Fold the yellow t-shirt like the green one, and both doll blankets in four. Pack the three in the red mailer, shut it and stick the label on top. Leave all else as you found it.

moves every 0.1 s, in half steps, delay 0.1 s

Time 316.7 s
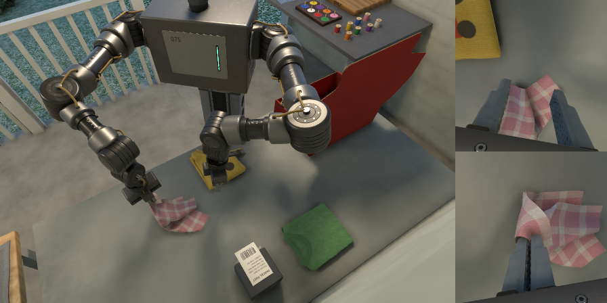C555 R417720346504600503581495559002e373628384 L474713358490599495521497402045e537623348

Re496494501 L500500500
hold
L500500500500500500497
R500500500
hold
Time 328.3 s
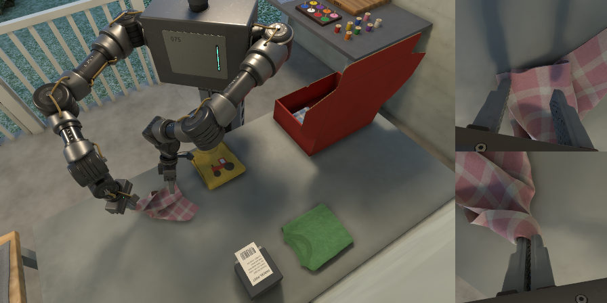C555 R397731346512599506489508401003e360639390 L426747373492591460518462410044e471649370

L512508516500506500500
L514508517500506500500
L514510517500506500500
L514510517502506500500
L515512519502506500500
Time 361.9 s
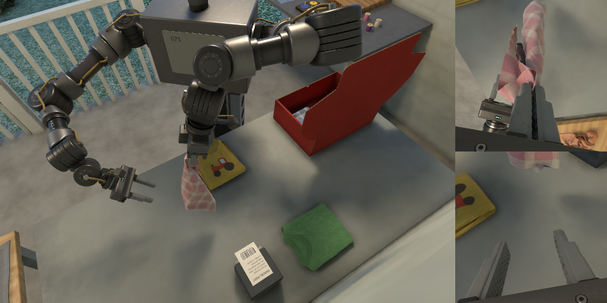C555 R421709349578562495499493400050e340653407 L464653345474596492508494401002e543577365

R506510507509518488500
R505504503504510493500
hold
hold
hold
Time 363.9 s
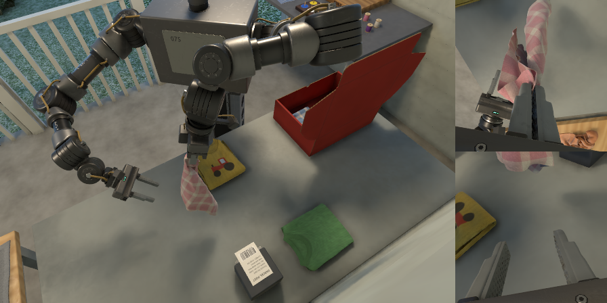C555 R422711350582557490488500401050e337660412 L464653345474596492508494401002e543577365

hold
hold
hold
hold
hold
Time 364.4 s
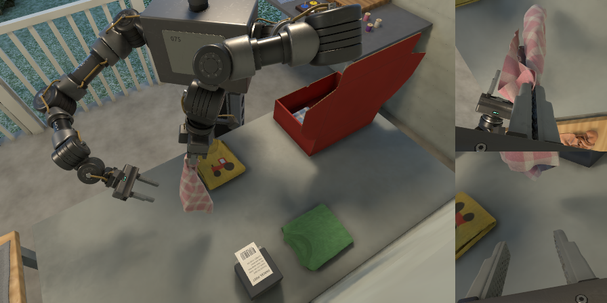C555 R422711350582557490488500401050e337660412 L464653345474596492508494401002e543577365

hold
hold
hold
hold
hold
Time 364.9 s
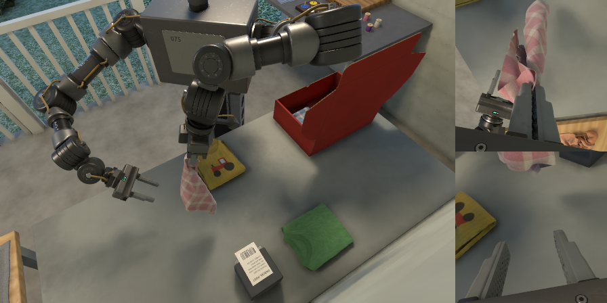C555 R422711350582557490488500401050e337660412 L464653345474596492508494401002e543577365

hold
hold
hold
hold
hold
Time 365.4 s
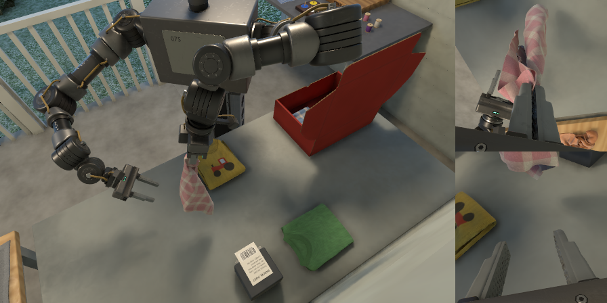C555 R422711350582557490488500401050e337660412 L464653345474596492508494401002e543577365

hold
hold
hold
hold
hold
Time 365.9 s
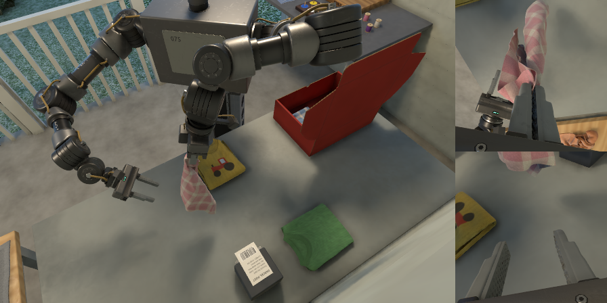C555 R422711350582557490488500401050e337660412 L464653345474596492508494401002e543577365

hold
hold
hold
hold
hold
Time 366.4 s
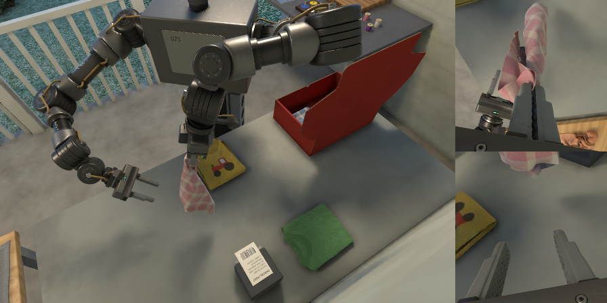C555 R422711350582557490488500401050e337660412 L464653345474596492508494401002e543577365

hold
hold
hold
hold
hold
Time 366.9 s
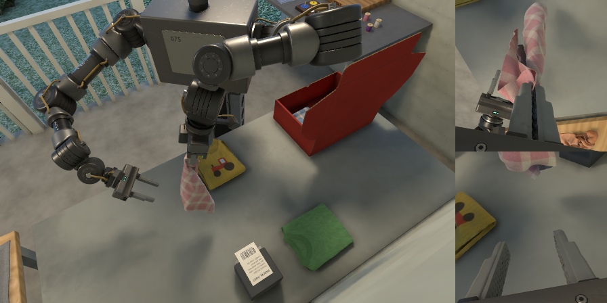C555 R422711350582557490488500401050e337660412 L464653345474596492508494401002e543577365

hold
hold
hold
hold
hold
R500498500500504500500 L500498498500496500500
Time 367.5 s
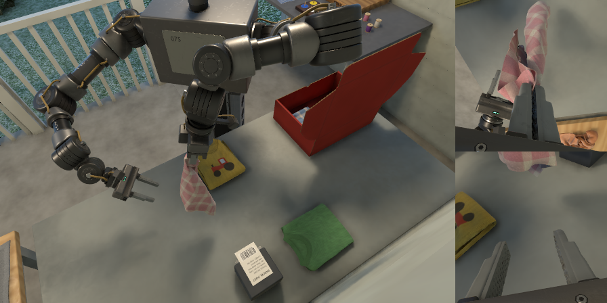C555 R422711350582557490488500401050e337660412 L464653345474596492508494401002e543577365

R500494498500510500497 L498496492502492500500
R500492498500516502507 L495496489504486501500
R501488496500522502505 L492496485507480503500
R501488494500524500500 L490496484507478503500
R501488496500524500506 L492494481506478501500
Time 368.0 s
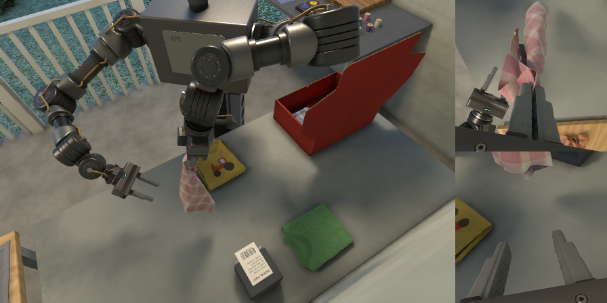C555 R423709349580558482478500402047e335661415 L463653343474596492518496402002e542577364

R501486496500524500500 L492494483506478501500
R501488496500524502500 L492494483507478503500
R501488496500524502500 L492494481505476503500
R503488495500524502500 L494494481505476503500
R503486495500524500500 L492494481506476501500
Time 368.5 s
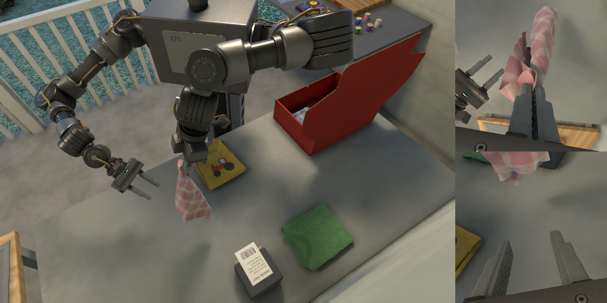C555 R423706348574559466458500409043e333664420 L461651338474596492536502407002e539578363

R503488495500524500503 L492494483506478501500
R503488493500524500500e498498500 L492496483506478501500
R504488493500524502500 L492496483505478503500
R508486490500524502500 L492494481505478503500e488498501
R512486491500524502494 L494494481505478503500
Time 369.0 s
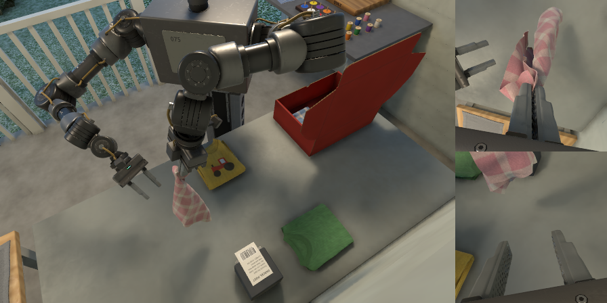C555 R423703347565559452440500420046e332664421 L459650334474596492554507416002e535579362

R510488491500524500500 L494494481507478503500
R510488491500524500500 L492494483507478503500
R510488489500524500505 L492494483507476503500
R512486489500526502500 L492494483506476501500
R512488489502526501500 L494496483506478501500
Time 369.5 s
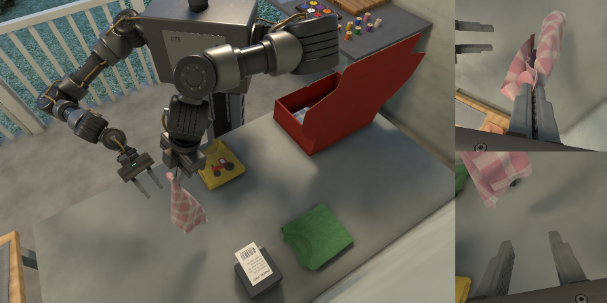C555 R426700344553560440425500434040e335665418 L457649329474596492569513428002e532579362

R514486489502524500500 L492494481504478501500
R514488489500524500500 L492494481505478503500
R514488489500524502500 L492494481505476503500
R516488488502524501500 L492496483507476503500
R517488486502524501500 L494494483506478501500
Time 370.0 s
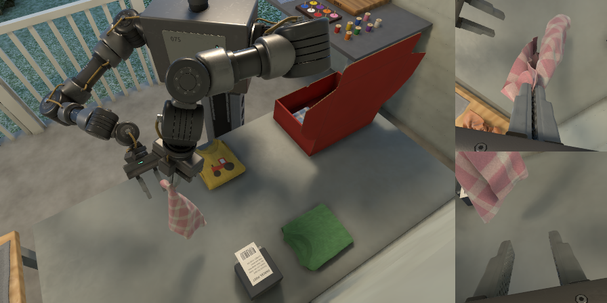C555 R429697341539561430413500451040e342664410 L455647325474596492581517444002e528580361

R517490486500524502500 L494494481506478501500
R518488488500524502500 L492494483505478503500
R516490490500520500500 L492496485505482503500
R512490491500516500500 L495496489502486501500
L499498494502492500500
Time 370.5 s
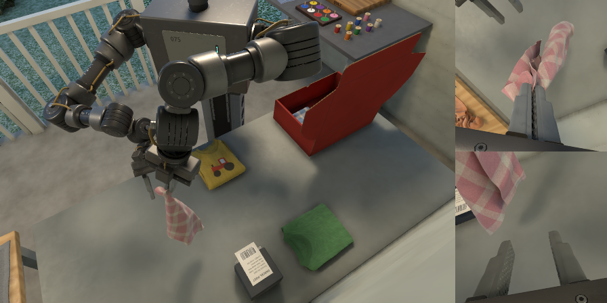C555 R433694338524561425405500469040e354658398 L453646321474596492589521460002e524582361

hold
hold
hold
hold
hold
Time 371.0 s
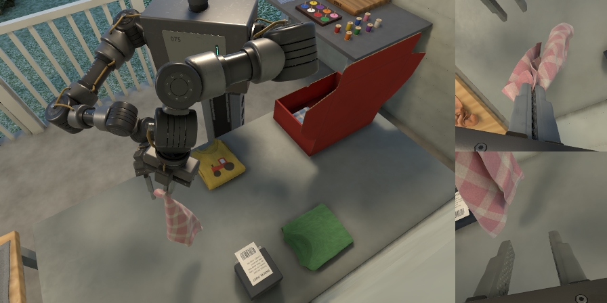C555 R434694338521561424404500473040e356657396 L452646320474596492591521464002e523582361

hold
R500500500
hold
hold
hold
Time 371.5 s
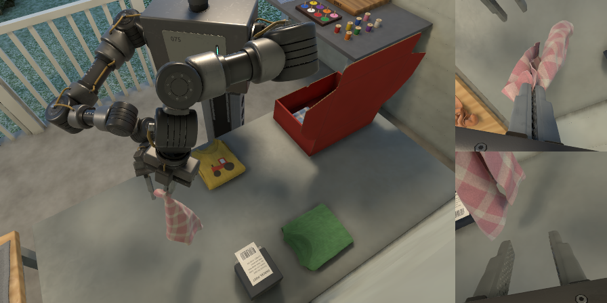C555 R434694338521561424404500473040e356657396 L452646320474596492591521463002e523582361

hold
hold
hold
hold
hold
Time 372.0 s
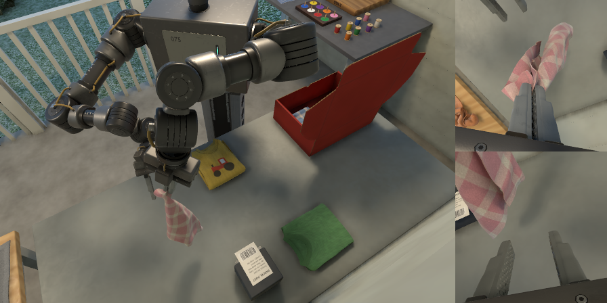C555 R434694338521561424404500473040e356657396 L452646320474596492591521463002e523582361

hold
hold
hold
hold
hold
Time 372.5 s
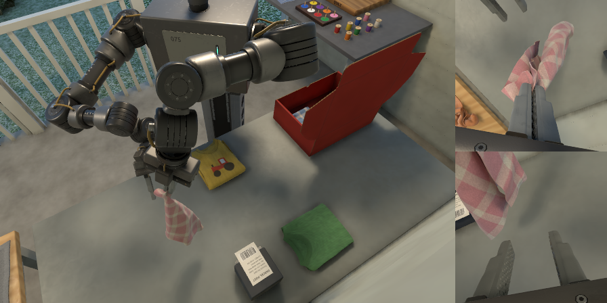C555 R434694338521561424404500473040e356657396 L452646320474596492591521463002e523582361

hold
hold
hold
hold
hold
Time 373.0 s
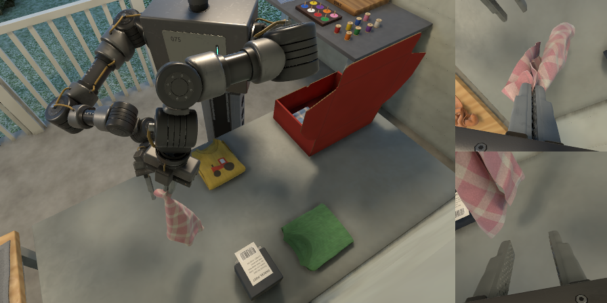C555 R434694338521561424404500473040e356657396 L452646320474596492591521463002e523582361

hold
hold
hold
hold
hold
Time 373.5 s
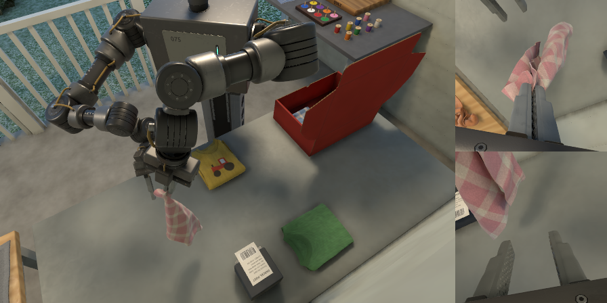C555 R434694338521561424404500473040e356657396 L452646320474596492591521463002e523582361

hold
R505498495500504500500
R509496488498508500497
R513492478496512499507
R516494472494514499500
R519494469494516499500
R517496469494516499500e550492478
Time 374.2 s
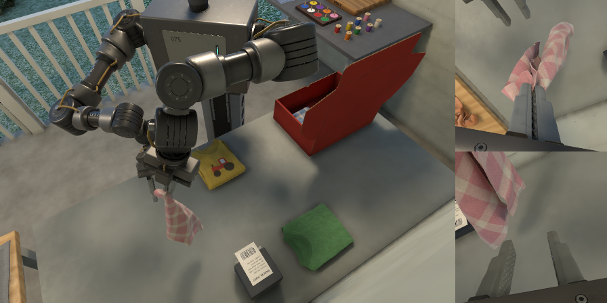C555 R436693334516559421402500480037e362656392 L453646320474596492591521463002e523582361

R517496469494516499500e544494477
R516498470494514499500e541494484
R514498474496512499500
R510498481496508499500
R504500491498504500500
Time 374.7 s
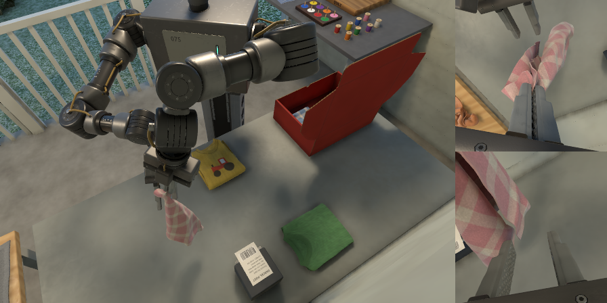C555 R440692326506556417400500492037e373655387 L453646320474596492591521463002e523582361

hold
hold
hold
hold
R501500496
R502502489
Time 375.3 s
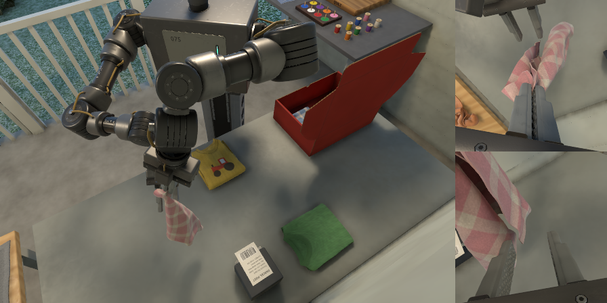C555 R441692325505555417400500494037e375655387 L452646320474596492591521463002e523582361

R502504483
R504504481
R503506479
R503506479
R501508479
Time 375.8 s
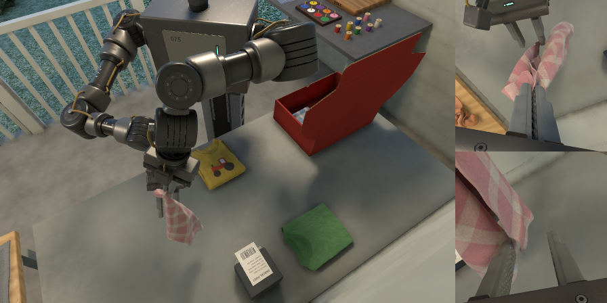C555 R442693320505555417400500494037e374654387 L452646320474596492591521463002e523582361

R499506480
R497508480
R497510480
R498510484
R497506488
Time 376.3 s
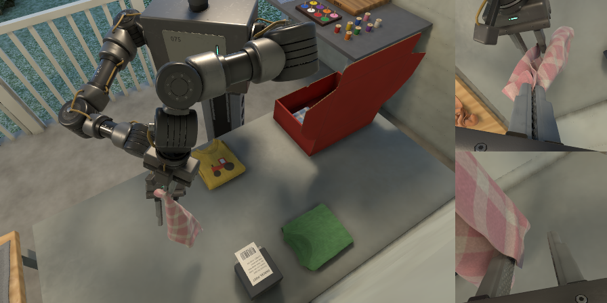C555 R441696315504555417400500494037e373652387 L452646320474596492591521463002e523582361

R499502494
hold
hold
hold
hold
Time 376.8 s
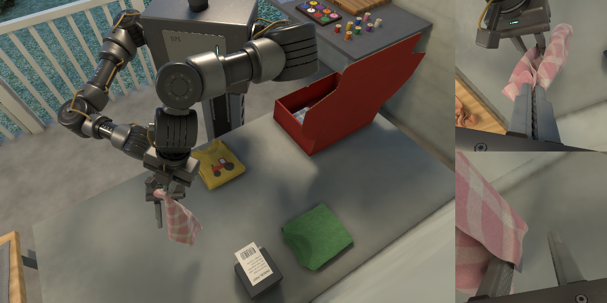C555 R441696314505555417400500494037e373652387 L452646320474596492591521463002e523582361

hold
hold
hold
hold
hold
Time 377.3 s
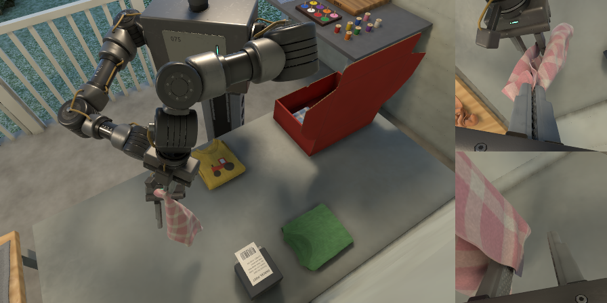C555 R441696314505555417400500494037e373652387 L452646320474596492591521463002e523582361

hold
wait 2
R502500500500500500492
R504500501500500500485
R506500501
R506500501500500500483
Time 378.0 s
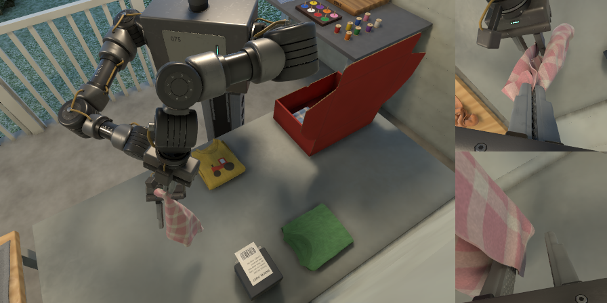C555 R442696314505555417400500494024e373652387 L452646320474596492591521463002e523582361

R506500501
R506500501500500500494
R506498501
R506498501500500500495
R507500503
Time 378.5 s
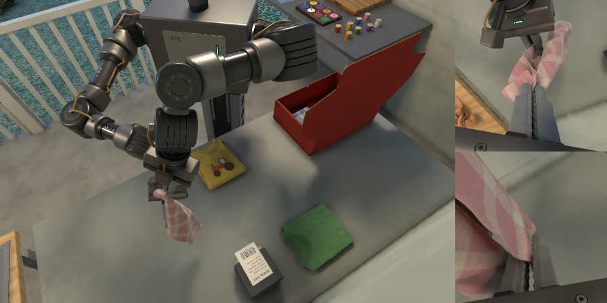C555 R443696314505555417400500494002e375653386 L452646320474596492591521463002e523582361

R504500501
R502500501
hold
hold
hold
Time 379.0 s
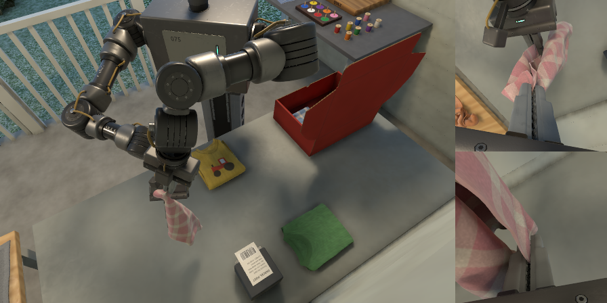C555 R444696314505555417400500494002e376653386 L452646320474596492591521463002e523582361

hold
hold
hold
hold
hold
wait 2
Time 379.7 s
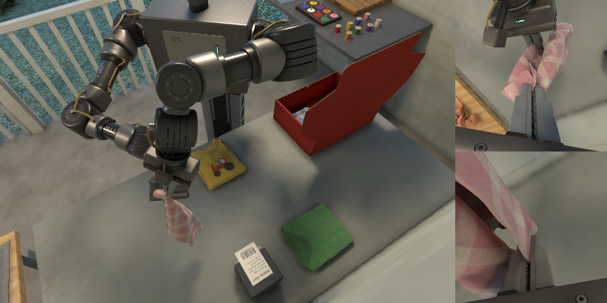C555 R444696314505555417400500494002e376653386 L452646320474596492591521463002e523582361

hold
hold
hold
hold
R496500501500494500500 L500502502
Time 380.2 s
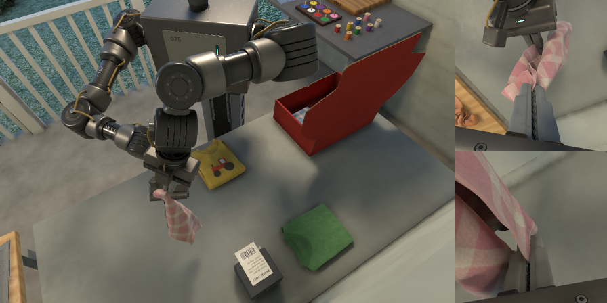C555 R444696314505555417400500494002e376653386 L452646320474596492591521463002e523582361

R492502502500488500500e470480505 L503504503500502498500
R484502502502478500500e451470511 L505508505498504499500
R482502502502472500500e440468516 L506510507497506497500
R478502503502468500500 L508512508497506497500
R481502505502468500500 L508512508497506497500
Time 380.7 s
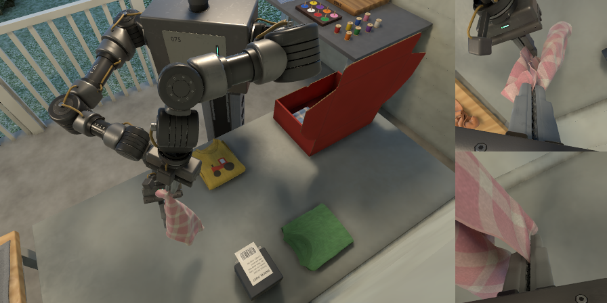C555 R441697314517556419402500479002e367648388 L454648321475597491590519460002e524582360

R482502502502466500500 L508512508497506497500
R485500499502468500500 L508512506497508495500e505494505
R485498497502468501500 L508512508497508495500
R485498499502468501500 L508512508495508495500
R485498497503468503500 L511512510495508495500
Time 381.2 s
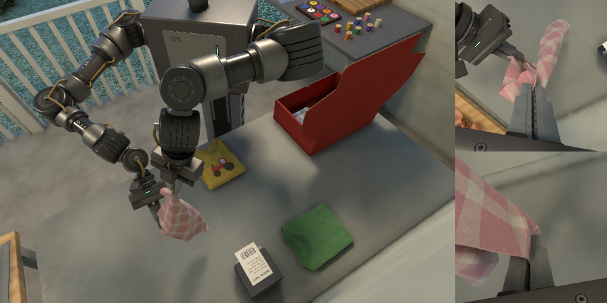C555 R437697314538558428412500453002e355645393 L455651323478597490588515454002e525581361

R487500497505468505500 L511512510495508495500
R487498497505470505500e490474502 L511512510497508495500
R487498499505470505500 L511512510497508495500
R487494497505468505500 L511512510497510495500
R487496497505468505500 L511512510495510495500
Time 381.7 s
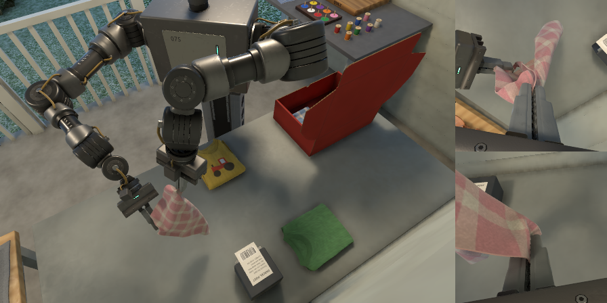C555 R434697314553562442427499432002e351640395 L458654325482598487585509448002e527581361

R489494496505468505500 L511512510495510495500
R489496498505470505500 L511512510495508495500
R489492498505470505500 L511512510494508493500
R487492499506470507500 L511514510494510493500
R485492499506470509500 L509516510494510493500
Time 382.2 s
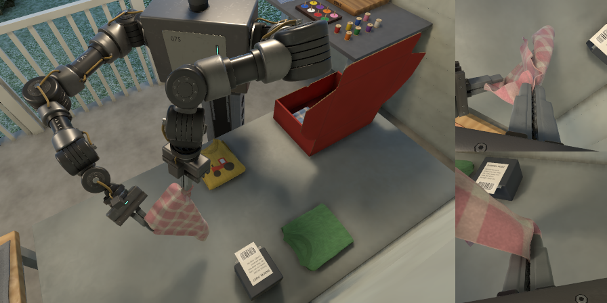C555 R431695313564566461448499415002e353635393 L461657328485598484581503441002e528581361

R487492497505470511500 L511516510497510495500
R486492495505472513500 L511518510497510495500
R486488493503472514500 L510520508494510493500
R484486493503472514500 L511522510494512493500
R485486495504472516500 L509522510494512493500
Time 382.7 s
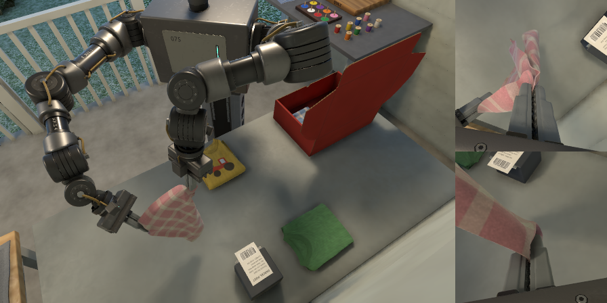C555 R427693312564574479471499404002e363627388 L463662330489598481575496434002e529582360

R485484495504472516500 L509522510494510493500
R486482495504472516500 L510522508494510493500
R489482496503472514500 L510520506494512493500
R491480498501474514500 L507518504495512495500
R491478498495474515500 L505518505495510495500
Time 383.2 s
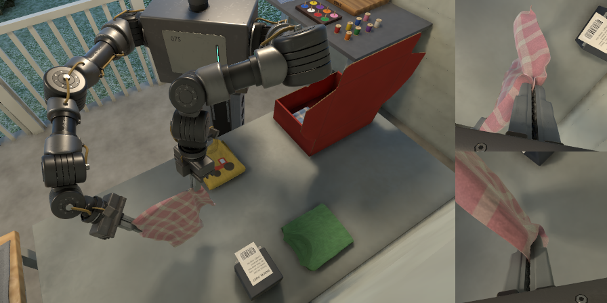C555 R424689311557582496494499400002e380620382 L465667332493597478568488427002e529583359

R491476498489476515500 L505516505495510495500e494498501
R491476498485478514500 L505516505494510493500
R491474498482478512500 L505514505494510493500
R493472497482478512500 L503512505494510493500
R495468497482478512500 L505514503494510493500
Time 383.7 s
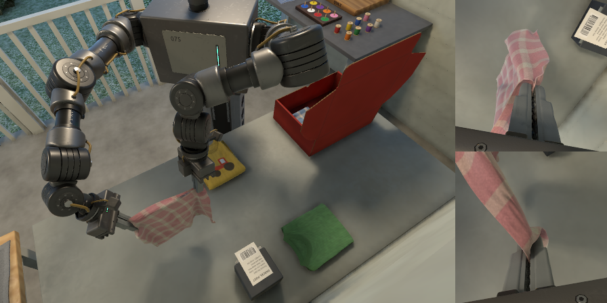C555 R422683310548588498515489402002e387613382 L466671333495596474561482422002e527583359

R495468497480478513500 L504514501495510495500
R496466499482478512500 L504512501495510495500
R496472499486482509500 L502510501495508495500
R498478499489486507500 L502508501497506495500
R498488499493492504500
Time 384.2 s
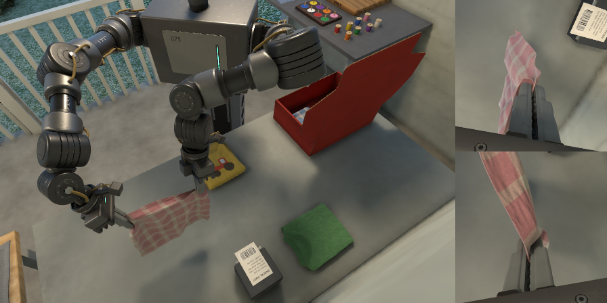C555 R421676309540591493533478408002e387604384 L467674333497595470554476419002e525584359

R498494499
hold
hold
hold
hold
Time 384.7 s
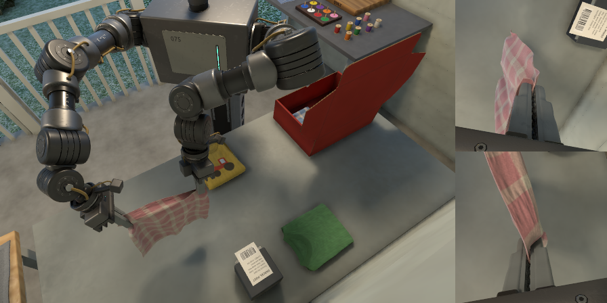C555 R421675309539592491536476410002e387602385 L467675333497595470553475419002e525584359

hold
hold
hold
hold
hold
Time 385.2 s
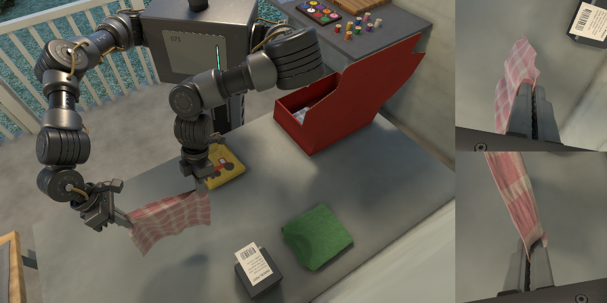C555 R421675309539592491536476410002e387602385 L467675333497595470553475419002e525584359

hold
hold
hold
hold
hold
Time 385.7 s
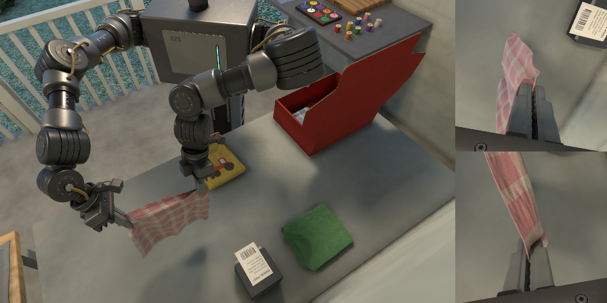C555 R421675309539592491536476410002e387602385 L467675333497595470553475419002e525584359

hold
hold
hold
hold
hold
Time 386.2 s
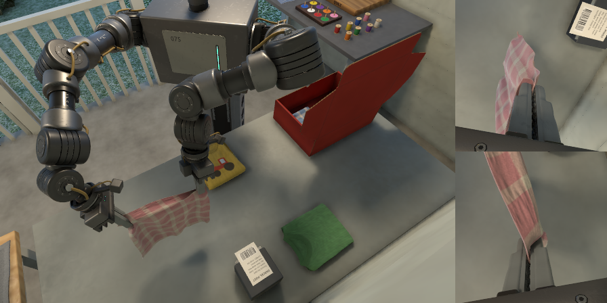C555 R421675309539592491536476410002e387602385 L467675333497595470553475419002e525584359

hold
hold
R483500506499504502500 L488500494500504498500
R467500510495508505500 L476500485499510496500
R447500512492514508500 L459504475498516492500
